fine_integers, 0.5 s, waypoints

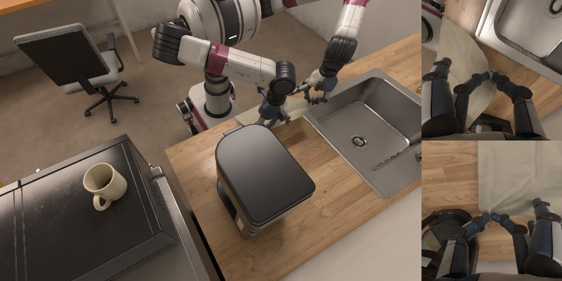R 568 -73 1058, 0 -1 -100, 0 100 -1, 0, tips 0 -12 144, 23 78 145, 0 5 146, -23 78 145. L 550 161 1047, -1 0 -100, 92 39 -1, 0, tips 0 8 145, 23 -78 145, 0 -9 147, -23 -89 140. Camera 886 -437 1723, -47 20 -86, 46 88 -5
56841,-7299,105817,-25,-31376,102,0,0,-1176,14444,2303,7797,14530,0,473,14615,-2303,7764,14515,55045,16073,104750,-17368,-26133,81,0,0,801,14502,2303,-7786,14534,0,-883,14660,-2303,-8869,14024

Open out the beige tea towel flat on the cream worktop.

68825,-7268,97548,-21,-31464,79,0,0,364,13687,2303,7853,14499,0,-1898,13266,-2303,7737,14527,66719,16100,97415,-17396,-26205,19,0,0,-891,13692,2303,-7771,14543,0,1633,13359,-2303,-8940,14009
